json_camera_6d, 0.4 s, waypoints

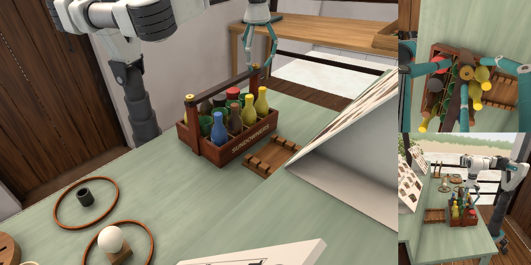R 203 -248 859, 10 80 60, 45 50 -74, 59, tips 0 -34 200, 35 19 200, -30 17 200. Base. Camera 566, -9 -79 -60
{"arm": {"position": [0.203, -0.248, 0.859], "rotation": [0.888, -0.339, 0.312, 0.450, 0.499, -0.740], "gripper": 0.059, "thumb": [0.000, -0.034, 0.200], "index": [0.035, 0.019, 0.200], "middle": [-0.030, 0.017, 0.200]}, "base": [0.000, 0.000, 0.000]}

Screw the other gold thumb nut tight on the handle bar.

{"arm": {"position": [0.202, -0.251, 0.856], "rotation": [0.888, -0.339, 0.312, 0.451, 0.500, -0.740], "gripper": 0.056, "thumb": [0.000, -0.034, 0.200], "index": [0.029, 0.017, 0.199], "middle": [-0.030, 0.017, 0.200]}, "base": [0.000, 0.000, 0.000]}
